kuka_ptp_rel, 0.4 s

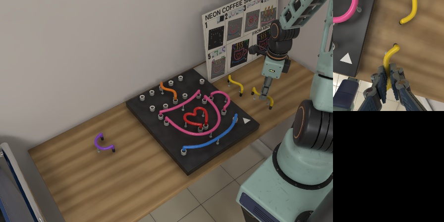R joints 58 33 13 124 -18 25 -56, 304 -286 855, 0 -1 -100, 43 -90 1, 9. Torso joints 377. Base. Camera -51 547 1695, 48 -46 -75, -69 -72 0

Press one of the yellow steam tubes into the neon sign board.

PTP_REL {A1 -7.02, A2 -4.05, A3 2.09, A4 -1.19, A5 2.51, A6 5.26, A7 6.47}
GRIP(6.1)
